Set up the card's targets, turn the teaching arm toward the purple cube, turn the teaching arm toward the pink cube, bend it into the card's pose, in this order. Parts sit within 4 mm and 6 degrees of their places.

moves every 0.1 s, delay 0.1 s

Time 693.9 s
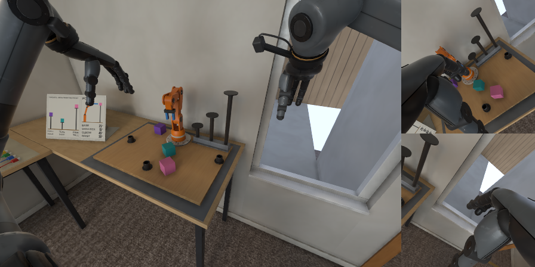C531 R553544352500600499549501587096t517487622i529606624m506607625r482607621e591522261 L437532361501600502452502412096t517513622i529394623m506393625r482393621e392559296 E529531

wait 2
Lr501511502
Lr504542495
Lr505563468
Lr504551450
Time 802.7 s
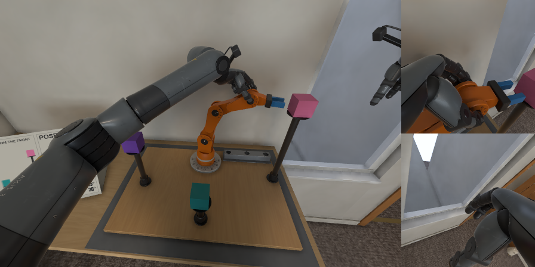C536 R629550362495600506583501556080t516498624i528594625m506595625r487540567e615517256 L541556387565573480467504406049t518487623i526422624m506421625r486457556e444552309 E501536

L501495498497499500500t501501500i500499500m500499500
L500495498t501501500i500498500m500499500
L493489501t501501500i500497500m500498500
L485483503t501502500i500497500m500498500
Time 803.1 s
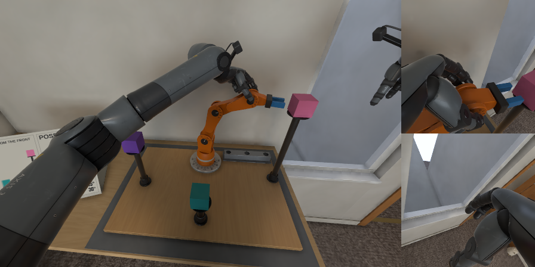C536 R629550362495600506583501556080t516498624i528594625m506595625r487540567e615517256 L541555387565573479468501405053t517489624i527421624m506418625r486457556e444551309 E501536

L480477504500499501500t500507500i501493500m500493499r500501503
L480473502501499502500t500511500i501488500m500488499r500502506
L481468496501497503500t499514500i501487501m500485500r500502508
L483468491501496504500t499513499i501485500m500486500r500501506
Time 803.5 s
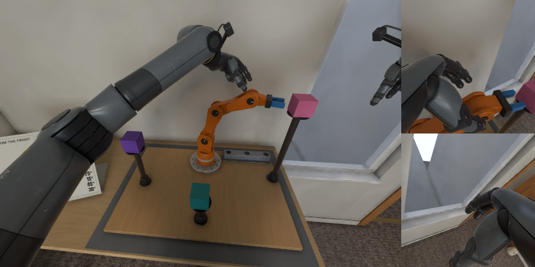C536 R629550362495600506583501556080t516498624i528594625m506595625r487540567e615517256 L533544388564574480469501405071t518498624i527410625m506409624r487459560e442546309 E501536

L486470489501496504500r500500504
L488474489501497504500t500504500
L492479490501497504500m500499500r500500502
L495484493501497503500e495486497
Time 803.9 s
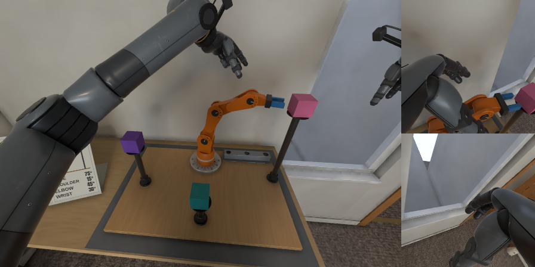C536 R629550362495600506583501556080t516498624i528594625m506595625r487540567e615517256 L527531384561578486475501403094t517509623i529398625m506398625r487459566e437540308 E501536

L498491496501499502500
L499497498500500501500
hold
hold
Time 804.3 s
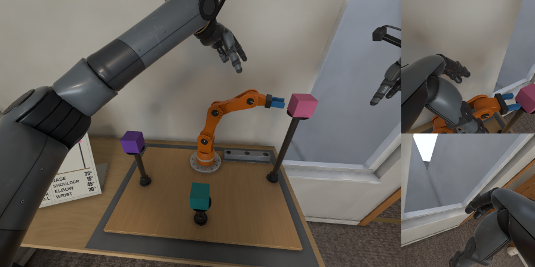C536 R629550362495600506583501556080t516498624i528594625m506595625r487540567e615517256 L526528382559580487477502403094t517509623i529398625m506398625r487459567e436536307 E501536

hold
hold
hold
hold
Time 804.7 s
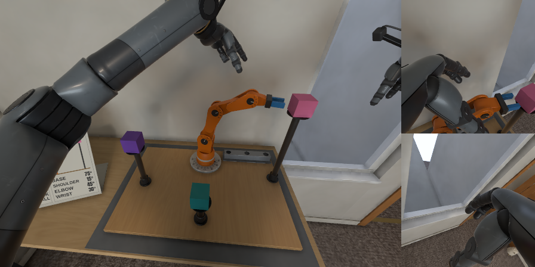C536 R629550362495600506583501556080t516498624i528594625m506595625r487540567e615517256 L526528382559580487477501403094t517509623i529398625m506398625r487459567e436536307 E501536

hold
hold
hold
hold
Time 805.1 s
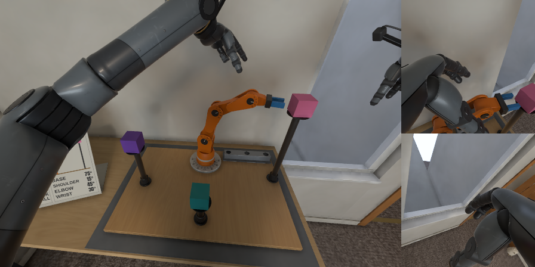C536 R629550362495600506583501556080t516498624i528594625m506595625r487540567e615517256 L526528382559580487477501403094t517509623i529398625m506398625r487459567e436536307 E501536

done
